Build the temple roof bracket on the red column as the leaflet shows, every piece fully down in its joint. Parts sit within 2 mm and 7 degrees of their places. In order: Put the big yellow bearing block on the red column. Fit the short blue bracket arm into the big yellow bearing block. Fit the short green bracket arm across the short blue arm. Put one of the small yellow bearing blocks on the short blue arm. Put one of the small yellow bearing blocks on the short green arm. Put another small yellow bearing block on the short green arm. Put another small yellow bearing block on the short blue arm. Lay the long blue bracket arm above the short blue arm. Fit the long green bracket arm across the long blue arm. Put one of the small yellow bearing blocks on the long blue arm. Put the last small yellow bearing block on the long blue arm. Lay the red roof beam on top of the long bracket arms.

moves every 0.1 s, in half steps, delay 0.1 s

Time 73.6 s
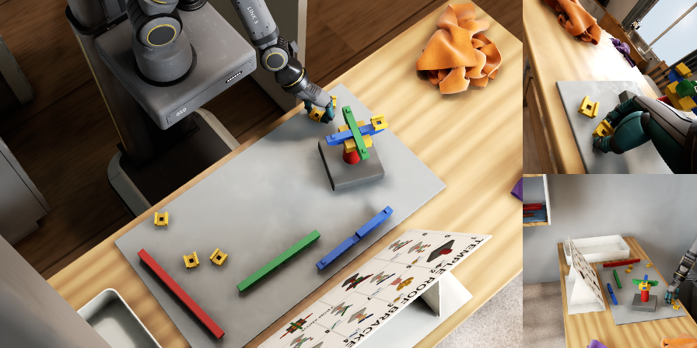C563 R523852469500600500589500455023t514520606i518556607m503556607e462741504

Rt500521495i500489497
Rt500524494
Rt500526493
hold
hold
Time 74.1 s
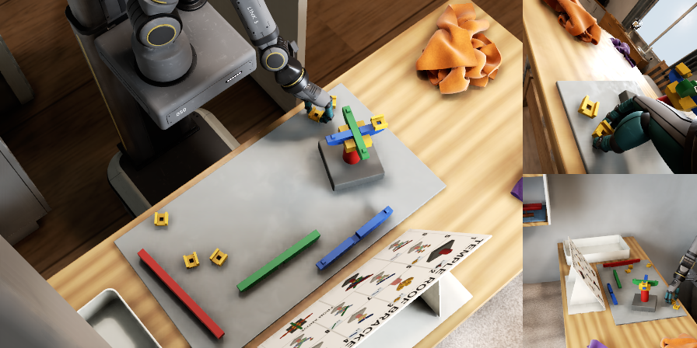C563 R523852469500600500589500455022t514521606i518557607m503556607e462741504

Re499498494
Re496496482
Re495494474
Re492494471
Re492496471
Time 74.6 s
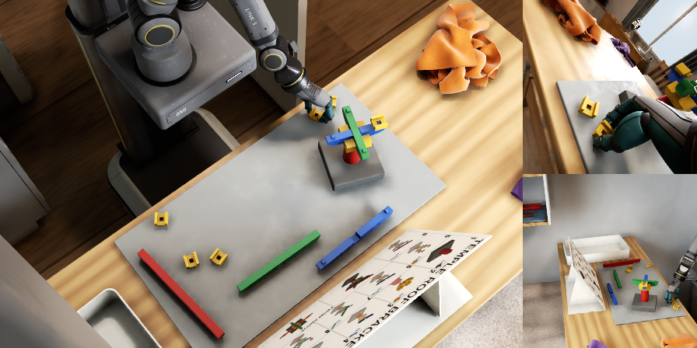C563 R523852469500600500589500455022t514522606i518557607m503556607e461740501

Re490496469
Re490498469
Re490498471
Re492498471
R500498498e491498473
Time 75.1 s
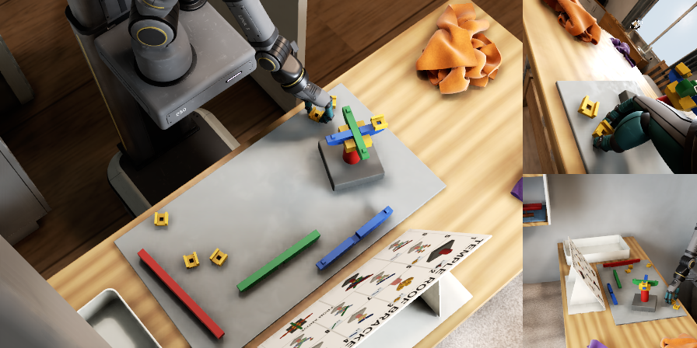C563 R523852469500600500589500455022t514522606i518557607m503556607e459739494

R500486498e484494486
R502470498500498500500
R508444497500490500500
R515422494500482500500
R525406489500468500500
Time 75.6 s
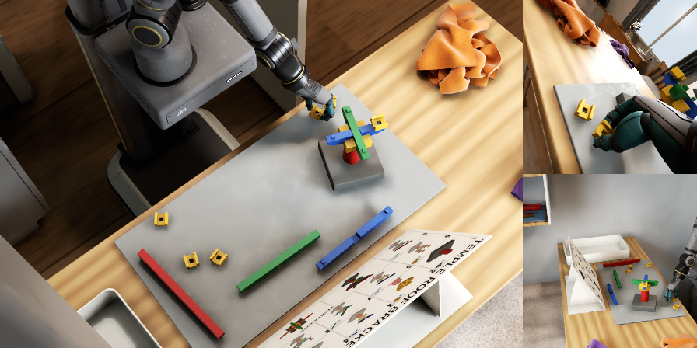C563 R524846469500600500591500458022t514522606i518557607m503557607e452737494

R533398486500456500500
R538394479500446500500
R539392477500442498500
R538396467502442500500
R535404457502444500500
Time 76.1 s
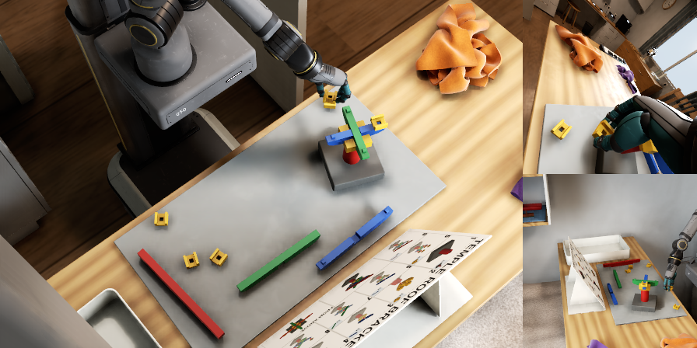C563 R531823465500600499600500492022t514522606i518557607m503557607e445735493

R531426444502452500500
R524448435500460500500
R519476439500468500500
R512496450500476500500
R506508469500484500500
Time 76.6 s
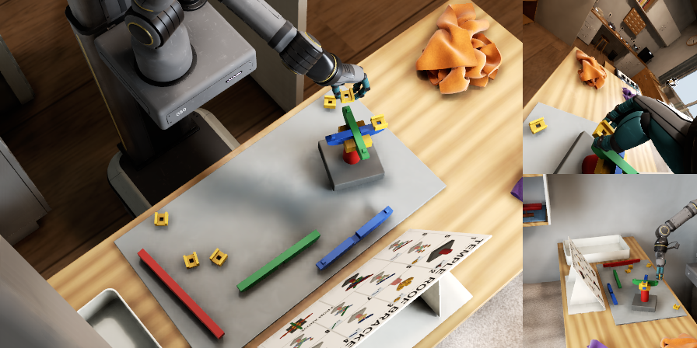C563 R537810453500600500597500525022t514522606i518557607m503557607e453738486

R502512482500490498500
hold
R500506498
hold
hold
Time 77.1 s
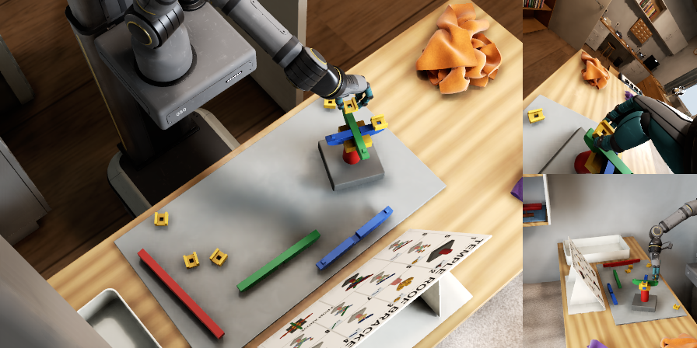C563 R538812450500600500595500531022t514522606i518557607m503557607e455739484

hold
R500498498
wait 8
R498500500
R496500500500498500500
R494502501
R496504500
R498508500
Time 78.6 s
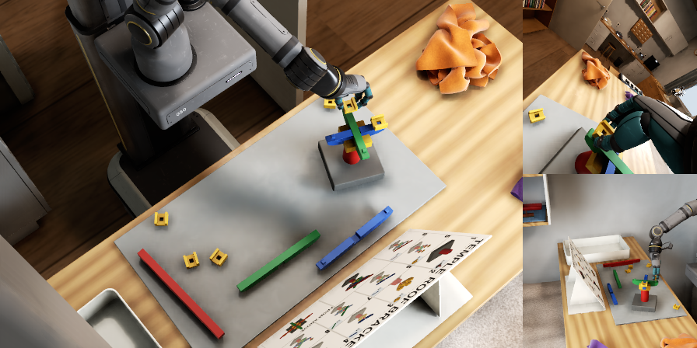C563 R537813451500600500595500531022t514522606i518557607m503557607e455739484

R500512498
R500514498
R498512498
R498508498
hold
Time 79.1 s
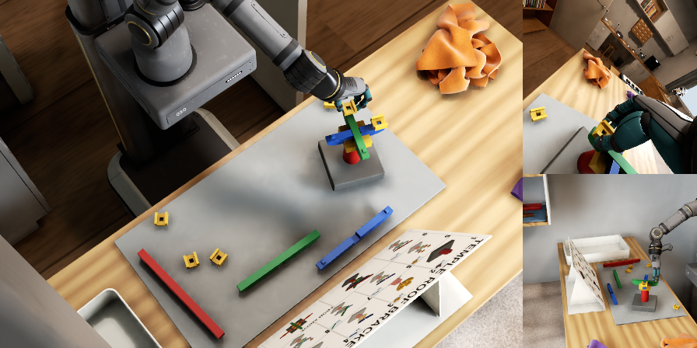C563 R537815451500600500595500531022t514522606i518557607m503557607e455739484

R500502498
hold
hold
hold
Rt499504499i500493498m500494498
R500500498502500500500t500501500i500499500m500499500
